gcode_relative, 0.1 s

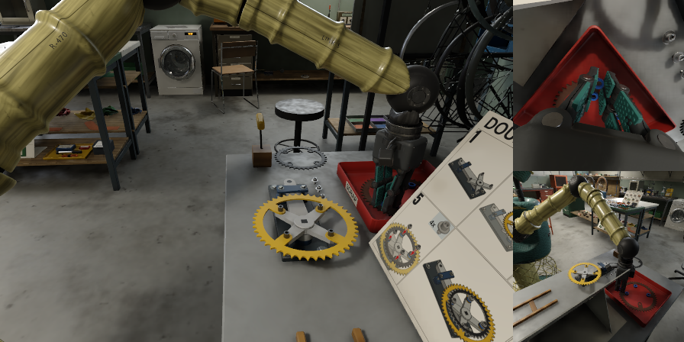R 719 -637 922, 0 0 -100, 41 91 0, 13. Base. Camera 75 -714 1312, 74 47 -48, 53 -85 0

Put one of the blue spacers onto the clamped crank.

G91 G1 X-9.7 Y5.8 Z19.6 A0.0 B0.0 C0.0 S12.1
